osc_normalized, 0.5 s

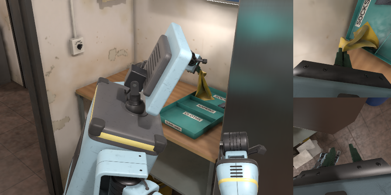R 433 -178 201, 26 13 -96, 45 -89 0, 43. L 507 840 186, 50 50 -71, -50 -50 -70, 2. Base. Camera 63 -954 969, 6 88 -47, 100 -6 0

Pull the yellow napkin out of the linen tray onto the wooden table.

[0.000, 0.000, 0.000, 0.000, 0.000, 0.000, 0.21, 0.006, -0.008, 0.000, 0.000, 0.000, 0.000, 1.00, 0.000, 0.000, 0.000]
